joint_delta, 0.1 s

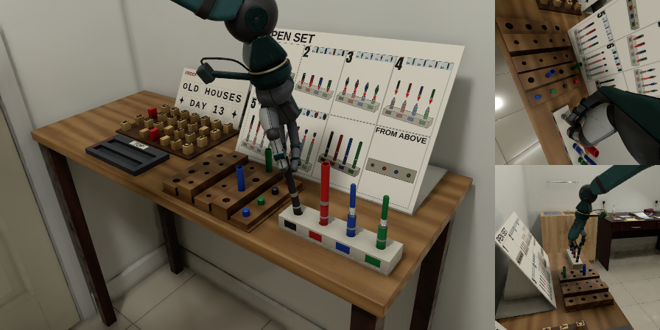R joints 16 41 81 41 -61, 639 -190 925, -20 -49 -85, 71 53 -47, 10, tips 13 35 123, 23 58 125, 5 62 125. Torso joints 605. Camera 322 -692 1257, 39 78 -48, 88 -48 -7

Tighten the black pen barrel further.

R505499508498542490t503511496i499495498m501494498
